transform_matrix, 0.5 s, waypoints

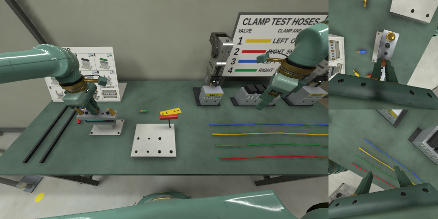R 401 -404 201, 0 -1 -100, 69 -72 0, 61. L 466 254 145, -1 0 -100, -100 10 1, 13. Base. Camera 149 -7 501, 63 -6 -77, -10 -100 0
right matrix: 0.721 0.693 -0.002 0.401 0.693 -0.721 -0.007 -0.404 -0.006 0.004 -1.000 0.201; gripper: 0.061
left matrix: -0.096 -0.995 -0.006 0.466 -0.995 0.096 0.000 0.254 0.001 0.006 -1.000 0.145; gripper: 0.013
base: 0.000 0.000 0.000

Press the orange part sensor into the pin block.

right matrix: 0.722 0.692 -0.001 0.401 0.692 -0.722 -0.006 -0.404 -0.005 0.003 -1.000 0.201
left matrix: -0.097 -0.995 -0.004 0.467 -0.995 0.097 0.000 0.254 0.000 0.004 -1.000 0.145; gripper: 0.000
